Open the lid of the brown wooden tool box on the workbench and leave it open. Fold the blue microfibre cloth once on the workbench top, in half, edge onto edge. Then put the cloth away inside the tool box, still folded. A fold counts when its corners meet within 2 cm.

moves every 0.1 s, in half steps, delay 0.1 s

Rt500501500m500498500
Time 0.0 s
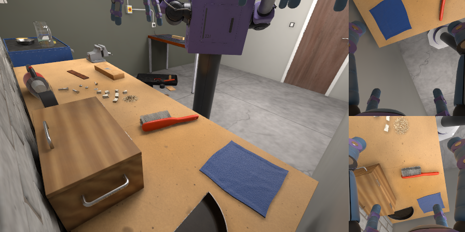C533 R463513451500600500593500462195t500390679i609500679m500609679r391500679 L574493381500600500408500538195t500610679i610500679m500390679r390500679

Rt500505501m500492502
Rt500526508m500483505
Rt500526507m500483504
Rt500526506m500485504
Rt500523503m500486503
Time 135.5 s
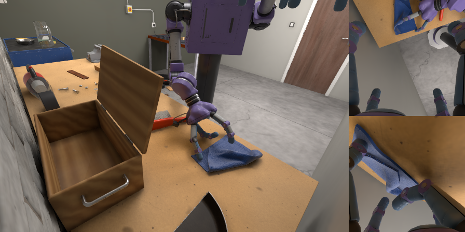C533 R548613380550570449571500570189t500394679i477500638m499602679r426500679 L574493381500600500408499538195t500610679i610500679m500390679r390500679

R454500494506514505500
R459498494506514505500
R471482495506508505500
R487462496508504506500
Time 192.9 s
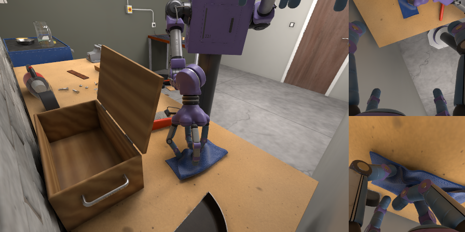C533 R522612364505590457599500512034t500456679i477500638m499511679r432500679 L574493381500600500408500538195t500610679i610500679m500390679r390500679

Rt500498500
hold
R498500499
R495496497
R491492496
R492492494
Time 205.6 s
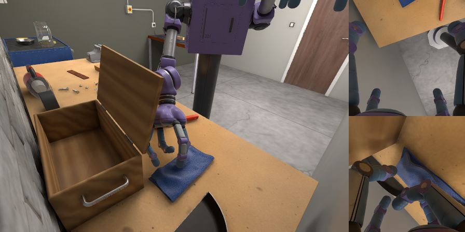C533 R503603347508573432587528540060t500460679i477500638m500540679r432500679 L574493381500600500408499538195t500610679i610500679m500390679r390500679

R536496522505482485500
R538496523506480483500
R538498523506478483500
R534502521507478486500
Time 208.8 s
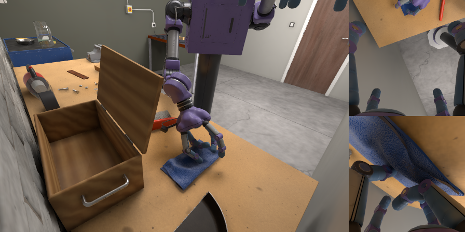C533 R538612365544577454572501569060t500460679i477500638m499539679r432500679 L574493381500600500408499538195t500610679i610500679m500390679r390500679

R533502529
R527502522500502500500
R514502511
R505502504
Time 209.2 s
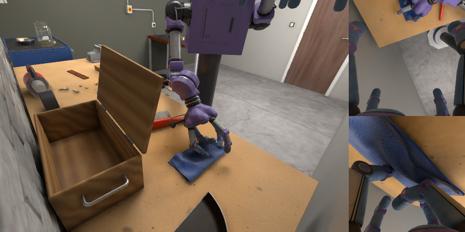C533 R544612371542577453574500567060t500460679i477500638m499539679r432500679 L574493381500600500408499538195t500610679i610500679m500390679r390500679

hold
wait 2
R500490500502500501500
R498476499
R492462494504500502500
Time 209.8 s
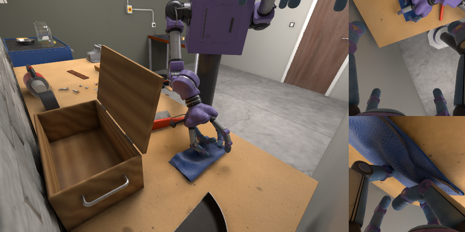C533 R544612371542578453574500567060t500460679i477500638m499539679r432500679 L574493381500600500408500538195t500610679i610500679m500390679r390500679

R481458489504500502500
R462468477503498504500
R446484470505498504500
R439492464505498504500
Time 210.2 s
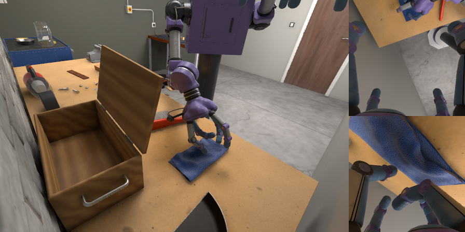C533 R540605369541579455574500567060t500460679i477500638m500540679r432500679 L574493381500600500408499538195t500610679i610500679m500390679r390500679

R439496464
R440498467503500504500
R444498469505500504500
R457498475
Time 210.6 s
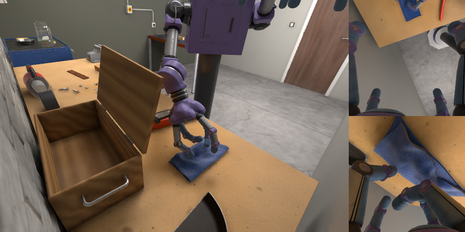C533 R527604362539582458573500568060t500460679i477500638m500540679r432500679 L574493381500600500408500538195t500610679i610500679m500390679r390500679

R470498483
R484500492
hold
hold
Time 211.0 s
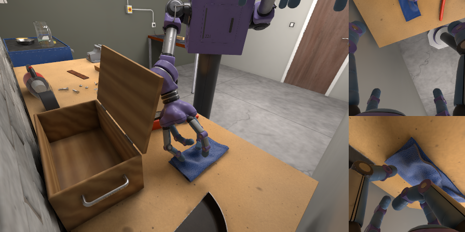C533 R520603358538583459573500568060t500460679i477500638m500540679r432500679 L574493381500600500408500539195t500610679i610500679m500390679r390500679

hold
R502502501505500504500
R503504499507498508500
R504506495513498511500
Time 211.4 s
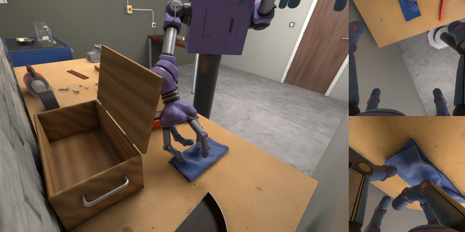C533 R520604358537584461573500568060t500460679i477500638m500540679r432500679 L574493381500600500408500539195t500610679i610500679m500390679r390500679

R504510495514498513500
R503510495515498514500
R502510496516500517500
R504510495515500516500
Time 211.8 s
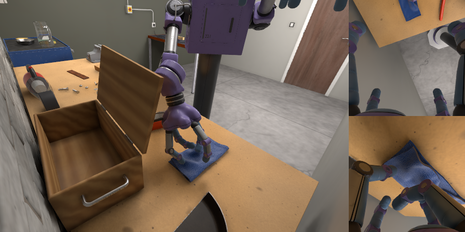C533 R521606357529591470572500569060t500460679i477500638m500540679r432500679 L574493381500600500408500538195t500610679i610500679m500390679r390500679

R504512495514498513500
R504516497512498512500
R501518498509500509500
R502522501505500507500
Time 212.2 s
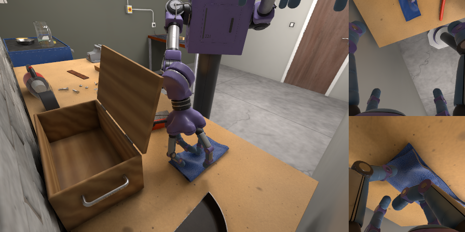C533 R521609357521596479572500570060t500460679i477500638m500540679r432500679 L574493381500600500408500538195t500610679i610500679m500390679r390500679

R501522498505500504500
hold
R500506500
hold
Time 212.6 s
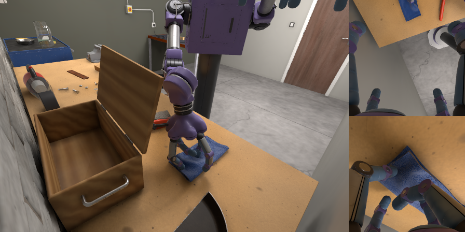C533 R521612357518597482572500570060t500460679i477500638m500540679r432500679 L574493381500600500408500539195t500610679i610500679m500390679r390500679

hold
Rt500511501m500493501
Rt500510502
Rt500510502
Rt500511501m501493501
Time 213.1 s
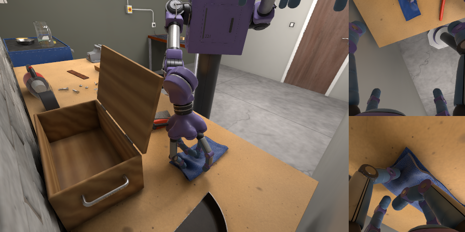C533 R521612356518597481572500570046t500469680i477500638m499535680r432500679 L574493381500600500408500538195t500610679i610500679m500390679r390500679

Rt500511500m501493501
Rt500512499m501493501
Rt500515496m501493500
Rt500516494m501493500
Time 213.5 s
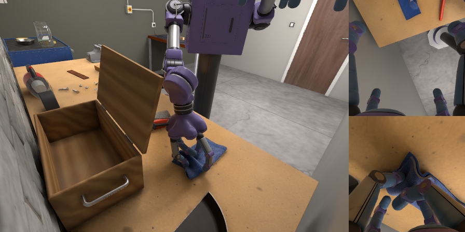C533 R521612356518597481572500570026t500482680i477500638m499528681r432500679 L574493381500600500408500538195t500610679i610500679m500390679r390500679

Rm501493500
Rm501492499
Rm501491498
Rm501490497
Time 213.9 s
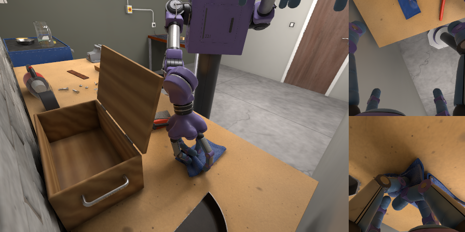C533 R521612357519597482572499570009t500494676i477500638m499522681r432500679 L574493381500600500408500538195t500610679i610500679m500390679r390500679

Rm501489497
Rm502489496
R499500502499502502500m502488495
R505488504499506502500m502487494
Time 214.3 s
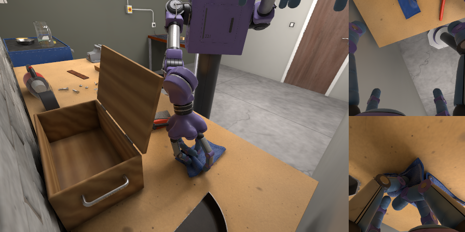C533 R521612357519597482572499570007t500493677i477500638m498519681r432500679 L574493381500600500408500538195t500610679i610500679m500390679r390500679

R510470507500510500500
R514454507500514500500m501487494
R517442506500516500500
R522432506502518501500m501487494
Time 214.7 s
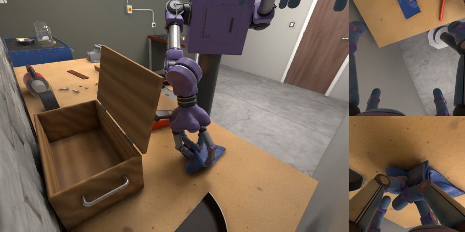C533 R523605358517596480577500563007t500492677i477500638m499518681r432500679 L574493381500600500408499538195t500610679i610500679m500390679r390500679

R522424506502518501500m501487494
R522420504500518500500m501486494
R522418500500518500500m501486493
R520418494502520501500m501486493
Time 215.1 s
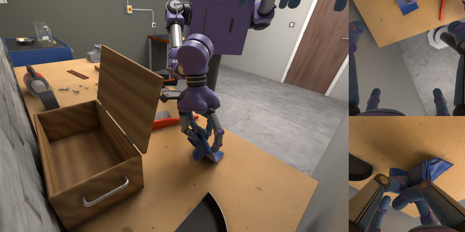C533 R528589359514596477585500552006t500491678i477500638m499517681r432500679 L574493381500600500408500538195t500610679i610500679m500390679r390500679

R517418488501520503500
R513420486501520503500m500486493
R510428485499518502500
R506438483500516500500
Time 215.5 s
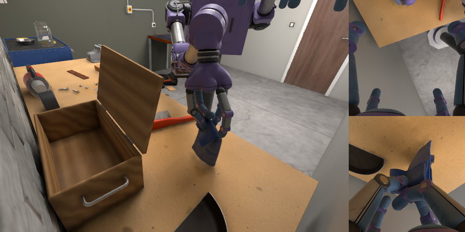C533 R531572357509597476592501539006t500491678i477500638m500517681r432500679 L574493381500600500408500538195t500610679i610500679m500390679r390500679

R503452484500514500500
R501462485499510502500
R501478489499506502500
R498490495
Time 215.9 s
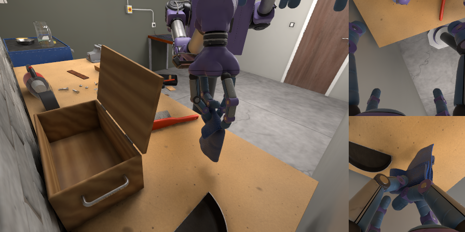C533 R532562353506597475595502531006t500491678i477500638m500517681r432500679 L574493381500600500408500538195t500610679i610500679m500390679r390500679

hold
hold
hold
hold
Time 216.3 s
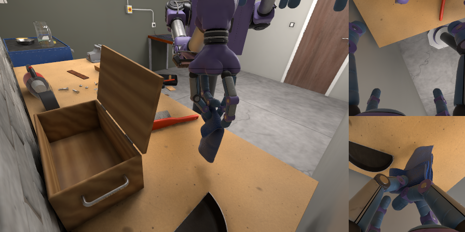C533 R531562353506596474595502530006t500491678i477500638m500517681r432500679 L574493381500600500408500538195t500610679i610500679m500390679r390500679

hold
hold
R497490492500502500500
R492478480499506502500
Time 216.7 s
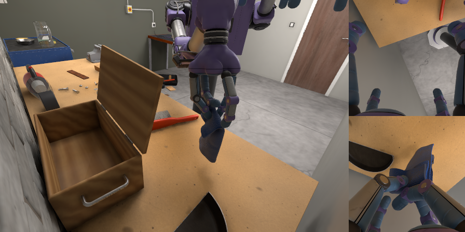C533 R531562353506596474595502530006t500491678i477500638m500517681r432500679 L574493381500600500408500538195t500610679i610500679m500390679r390500679

R486464469498508504500
R481456462498510504500
R474448452495512502500
R467442444492516503500
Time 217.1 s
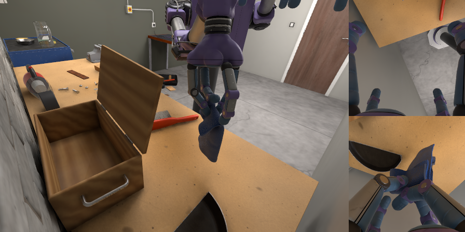C533 R528554346502596474597504524006t500491678i477500638m500517681r432500679 L574493381500600500408500538195t500610679i610500679m500390679r390500679

R456442439489520504500
R449444436486522502500
R440452436479524501500
R435458436476524499500
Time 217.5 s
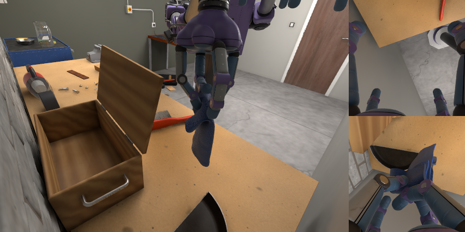C533 R518542333496594467599507509006t500491678i477500638m501516681r432500679 L574493381500600500408500538195t500610679i610500679m500390679r390500679

R430468438472524498500
R427476439469524496500
R425490444468522493500
R425498453468522489500
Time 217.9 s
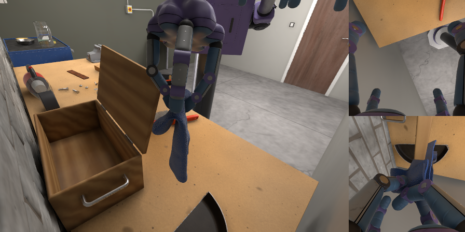C533 R503536319492587451599504490006t500491678i477500638m501516681r432500679 L574493381500600500408500539195t500610679i610500679m500390679r390500679

R425506462468520487500
R425512471472520484500
R434516480477520478500
R443516488482520473500
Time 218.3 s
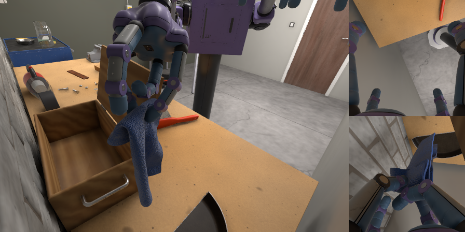C533 R488537312492577437597490476006t500491678i477500638m502516681r432500679 L574493381499600500408499538195t500610679i610500679m500390679r390500679

R452516495485518471500
R459516498491516469500
R464512501494516466500
R467506504497516465500
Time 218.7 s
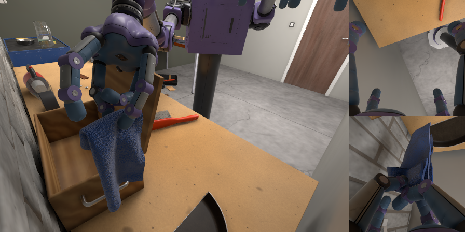C533 R478540310499572431588467465006t500491678i477500638m503516681r432500679 L574493381499600500408499538195t500610679i610500679m500390679r390500679

R466500506499514464500
R463494507501512465500
R461490512501512465500
R456488517501510465500
